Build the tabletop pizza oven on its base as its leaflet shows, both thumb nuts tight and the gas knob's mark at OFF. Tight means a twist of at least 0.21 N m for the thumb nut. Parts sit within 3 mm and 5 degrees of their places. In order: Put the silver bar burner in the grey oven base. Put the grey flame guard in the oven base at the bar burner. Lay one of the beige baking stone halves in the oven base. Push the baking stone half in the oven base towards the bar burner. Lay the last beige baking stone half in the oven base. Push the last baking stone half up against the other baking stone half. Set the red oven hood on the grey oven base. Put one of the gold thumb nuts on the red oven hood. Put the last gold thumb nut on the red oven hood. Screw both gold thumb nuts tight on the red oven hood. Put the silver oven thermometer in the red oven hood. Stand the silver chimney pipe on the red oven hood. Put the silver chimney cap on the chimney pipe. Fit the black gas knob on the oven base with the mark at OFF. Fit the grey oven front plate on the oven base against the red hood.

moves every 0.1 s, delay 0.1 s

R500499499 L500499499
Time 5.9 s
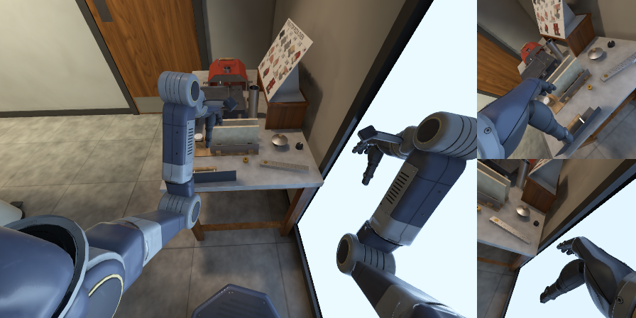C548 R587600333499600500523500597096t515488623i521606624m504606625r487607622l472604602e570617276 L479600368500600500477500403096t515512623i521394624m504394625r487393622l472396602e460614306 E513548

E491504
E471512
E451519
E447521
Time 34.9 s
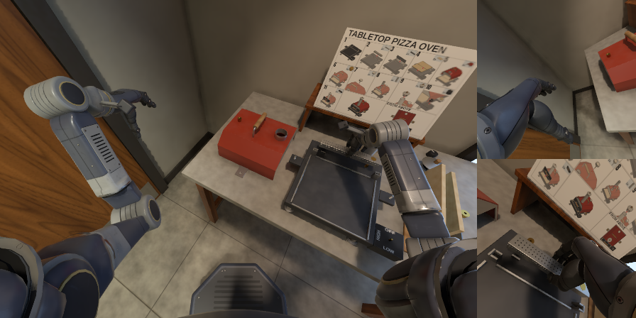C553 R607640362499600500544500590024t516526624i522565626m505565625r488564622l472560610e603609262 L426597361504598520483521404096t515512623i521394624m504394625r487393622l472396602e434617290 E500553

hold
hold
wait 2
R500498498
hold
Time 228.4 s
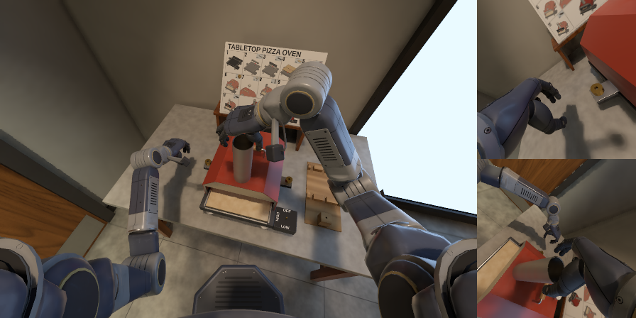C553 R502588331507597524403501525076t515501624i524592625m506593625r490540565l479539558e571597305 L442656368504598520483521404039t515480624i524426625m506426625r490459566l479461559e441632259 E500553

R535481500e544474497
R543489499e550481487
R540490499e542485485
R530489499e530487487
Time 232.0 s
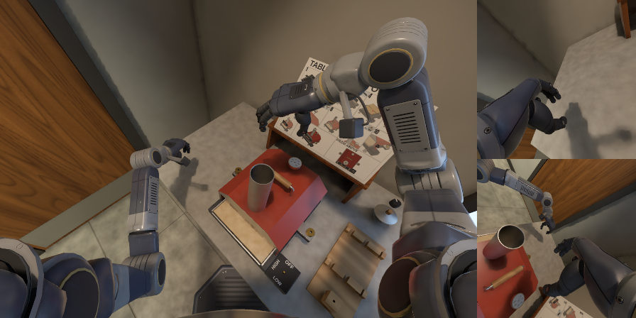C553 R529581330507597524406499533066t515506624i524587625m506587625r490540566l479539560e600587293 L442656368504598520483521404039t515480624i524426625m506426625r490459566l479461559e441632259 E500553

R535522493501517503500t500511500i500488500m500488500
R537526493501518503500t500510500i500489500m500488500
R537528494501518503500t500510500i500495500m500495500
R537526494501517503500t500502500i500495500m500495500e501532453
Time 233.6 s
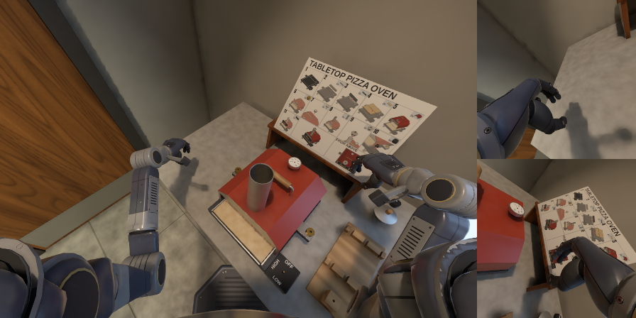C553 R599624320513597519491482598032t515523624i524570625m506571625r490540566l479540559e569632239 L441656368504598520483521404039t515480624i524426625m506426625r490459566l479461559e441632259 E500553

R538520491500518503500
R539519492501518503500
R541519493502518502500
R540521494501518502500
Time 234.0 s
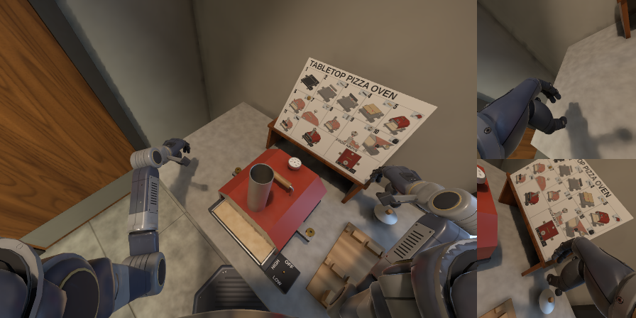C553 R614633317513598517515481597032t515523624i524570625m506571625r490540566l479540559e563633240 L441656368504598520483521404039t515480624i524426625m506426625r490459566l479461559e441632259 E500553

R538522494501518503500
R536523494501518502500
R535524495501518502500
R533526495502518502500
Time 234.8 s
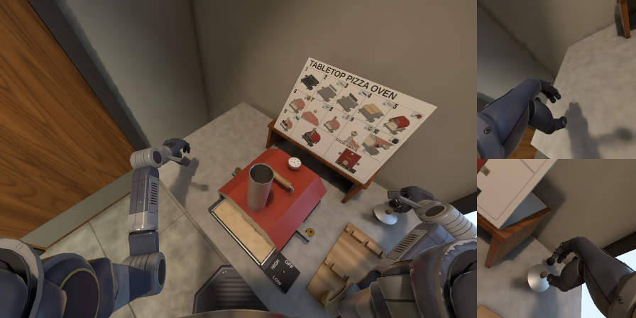C553 R644658313512599512566483573032t515523624i524570625m506571625r490540566l479540559e563633241 L441656368504598520483521404039t515480624i524426625m506426625r490459566l479461559e440632259 E500553

R509517499501509501500
R504509499
hold
hold
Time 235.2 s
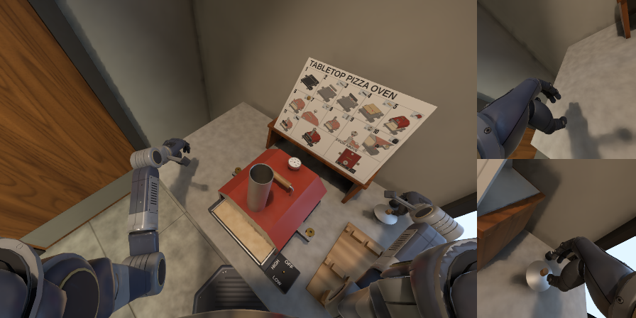C553 R645662313511599512570483569032t515523624i524570625m506571625r490540566l479540559e563633241 L441656368504598520483521404039t515480624i524426625m506426625r490459566l479461559e440632259 E500553

hold
hold
R500511500500501499500
R501522501
R501525501
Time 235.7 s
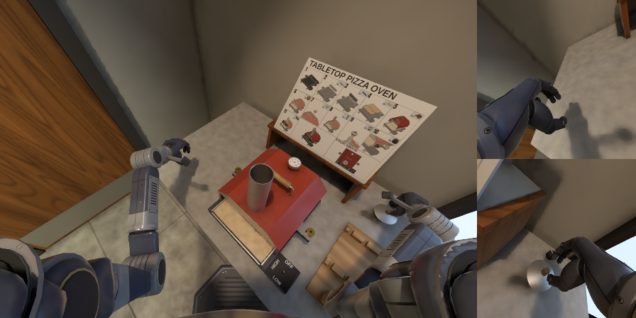C553 R646667314512599512570483569032t515523624i524570625m506571625r490540566l479540559e562633241 L441656368504598520483521404039t515480624i524426625m506426625r490459566l479461559e441632259 E500553

R501522501
R500513500
hold
R499499499
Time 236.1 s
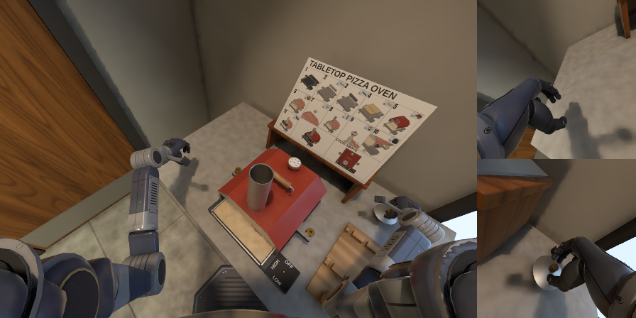C553 R646673314512598512570483569032t515523624i524570625m506571625r490540566l479540559e562633241 L441656368504598520483521404039t515480624i524426625m506426625r490459566l479461559e440632259 E500553

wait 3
Rt500506500i500495500m500495500
hold
Rt500506500i500495500m500495500
Rt500505500i500495500m500495500
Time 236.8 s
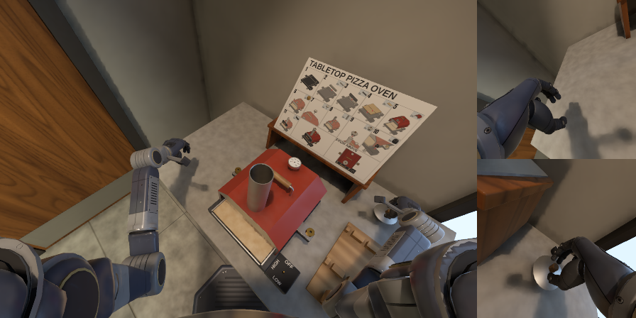C553 R646673314512598512570483569023t515528625i524566625m506566625r490540566l479540559e562633241 L441656368504598520483521404039t515480624i524426625m506426625r490459566l479461559e440632259 E500553

Rt500504500i500495500m500495500
Rt500504500i500495500m500495500
Rt500499500i500495500m500495500
Rt500499500i500495500m500494500
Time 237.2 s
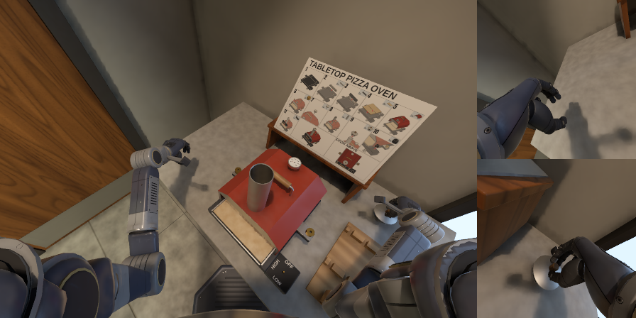C553 R646673314512598512570483569013t515532625i524560625m506561626r490540566l479540559e562633241 L441656368504598520483521404039t515480624i524426625m506426625r490459566l479461559e441632259 E500553

Ri500494500m500500499
Ri500494500
Rt500505499i499499499m500497499
Rt501510497i498497498m500493498r500500498l500500499
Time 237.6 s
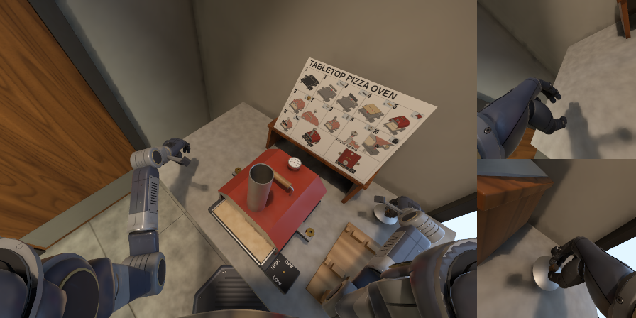C553 R646673314512598512570483569012t515530625i524556626m506560625r490540566l479540559e562633241 L441656368504598520483521404039t515480624i524426625m506426625r490459566l479461559e441632259 E500553

R500493499t501511497r500500497l500500497
R500482499t501511497i499495498l501500497
R498469499501497500500t501512497m500494498r500500497
R494459498500491500500r500500497l501501498
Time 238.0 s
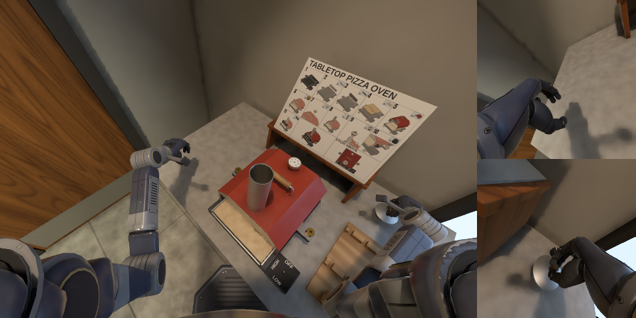C553 R645666314512598513569482570010t515532624i524556625m506558625r490540563l479540557e562633241 L441656368504598520483521404039t515480624i524426625m506426625r490459566l479461559e440632259 E500553

R488452497500486500500t501514496i499494498m500493497l500500498
R482450496500483500500t501515495m499492496r500500497l500500498
R477452496500482500500l500500498
R472454497500482501500r500501497l500501498
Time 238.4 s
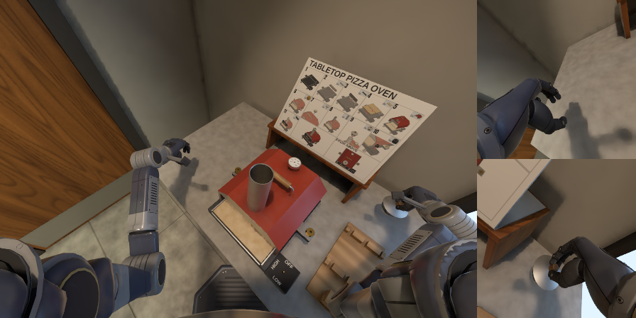C553 R638645313510598515551482584009t516533624i524556625m506558625r490540559l479540554e566632241 L441656368504598520483521404039t515480624i524426625m506426625r490459566l479461559e440632259 E500553

R468456497500482501500l500501498
R465458497500482501500
R463459497500481501500t500514496r500501498l500501498
R463460497500481501500e522493498
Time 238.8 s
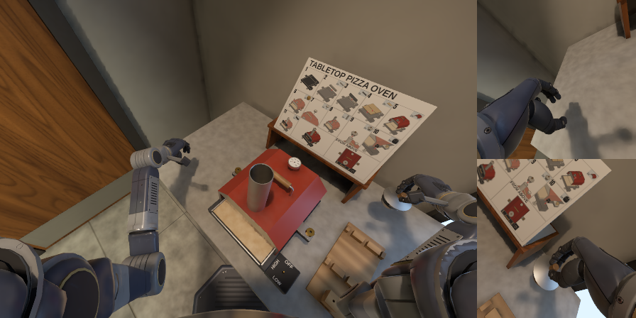C553 R623627312505598517526482595009t516533624i524556625m505558625r490541557l479541552e572631241 L441656368504598520483521404039t515480624i524426625m506426625r490459566l479461559e440632259 E500553

R463461496500482501500e525492499
R463463496500482501500m500492497r499502499e526491502
R462464497500481501500e527489504
R461466498500481501500e528487507
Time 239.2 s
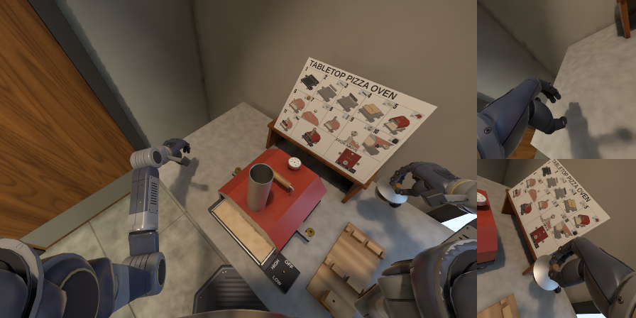C553 R609612311500598518502482598009t516533624i524556625m505558626r490543556l478542551e583627242 L441656368504598520483521404039t515480624i524426625m506426625r490459566l479461559e440632259 E500553

R459467498500482501500e529485508
R457466499500482501500e535479504
R456465499500481500500e541471499
R457466497500482501500t499514496m500491496e543465496
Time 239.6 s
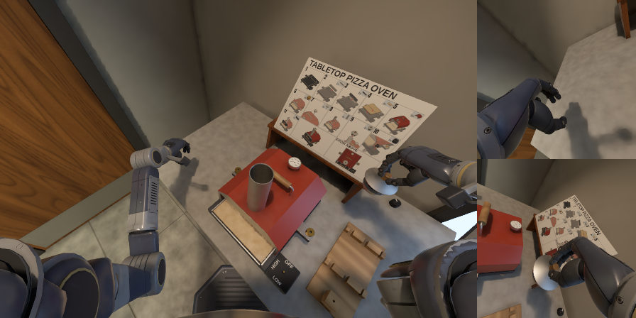C553 R591598311496598517474483595009t516533624i524556625m505558626r490543556l478542551e598618243 L441655368504598520483521404039t515480624i524426625m506426625r490459566l479461559e440632259 E500553

R457467496500482502500e542460499
R455467496500482501500e538457506
R454467497500482501500e532456516
R453468498500482502500e524460528
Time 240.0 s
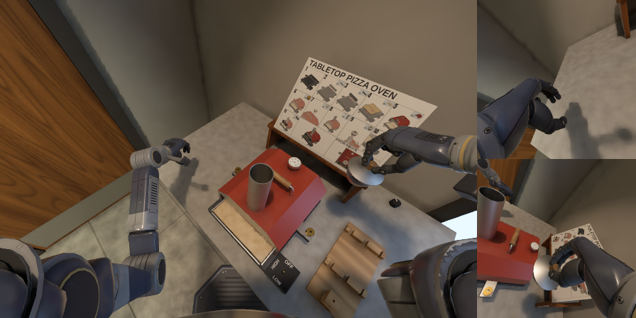C553 R569582309492599514446483583009t515533625i524555625m506558626r490543556l478542551e614599246 L441655368504598521483521404039t515480624i524426625m506426625r490459566l479461559e440632259 E500553

R453470498500482502500e515465537
R453472498500481501500e508466543
R452475498500482501500e502468545
R450480497500482501500e496471545
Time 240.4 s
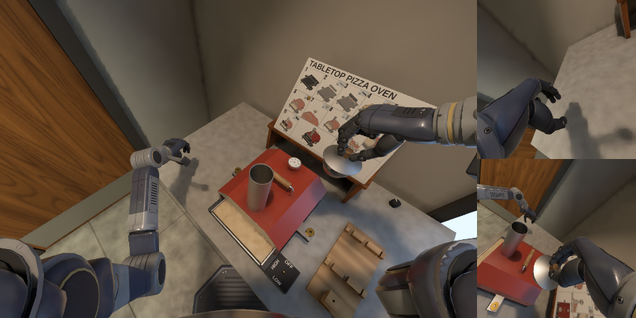C553 R552572309488599511428483567009t515533625i524555625m506558626r490543556l478542551e619584264 L441656368504598520483521404039t515480624i524426625m506426625r490459566l479461559e440632259 E500553

R449486496500482501500e490476545
R449491496500482501500e485482544
R451499496500483501500e481490539
R456508496500484501500e479499532
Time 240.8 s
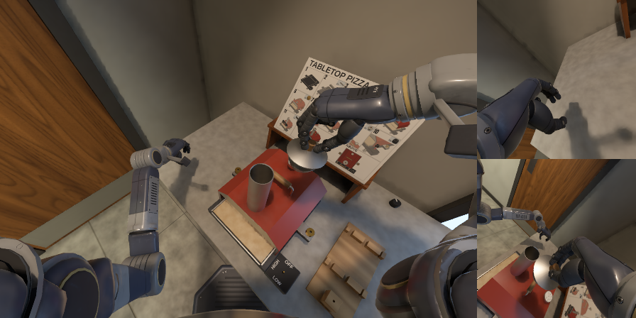C553 R527567307485599507411483542008t515533625i524555625m506558626r490543556l478542551e613574283 L441656368504598521483521404039t515480624i524426625m506426625r490459566l479461559e441632259 E500553

R464512496500486501500e481505524
R473513497500490501500
R484509498501494501500m500490495
R494504498
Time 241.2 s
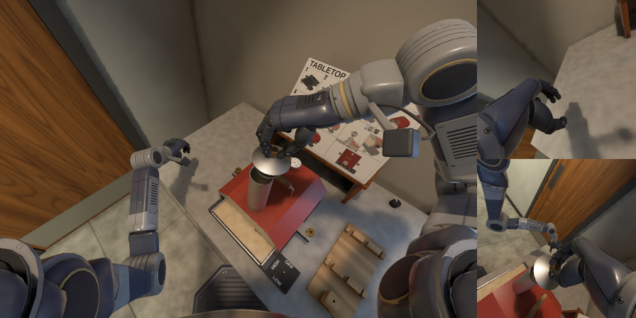C553 R515572306483599503405483528008t515533625i524555625m506558626r490543556l478542551e607577291 L441656368504598520483521404039t515480624i524426625m506426625r490459566l479461559e441632259 E500553

hold
R500499499500500500500
hold
hold
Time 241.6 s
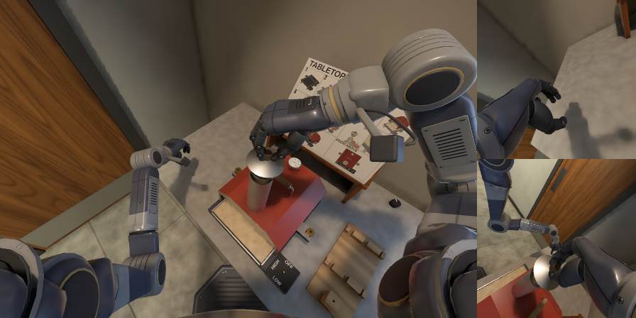C553 R514573306483598504405482527008t515533625i524555625m506558625r490543556l478542551e606577291 L441656368504598520483521404039t515480624i524426625m506426625r490459566l479461559e441632259 E500553

R499500499501500499500
R498501499502500497500
R497501499502500496500
R498502499501500496500
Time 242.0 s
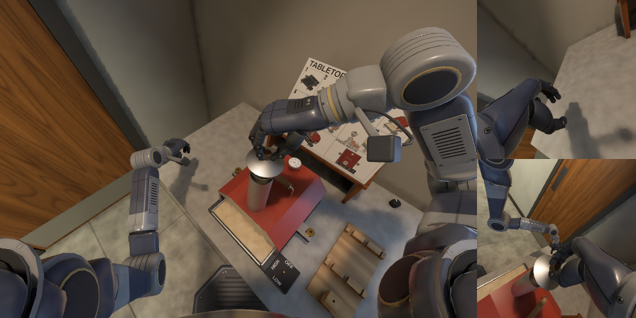C553 R514573307486599506405485526008t515533625i524555625m506558625r490543556l478542551e606575292 L441656368504598520483521404039t515480624i524426625m506426625r490459566l479461559e441632259 E500553

R499504499
R500505499
R500504499
R500504499
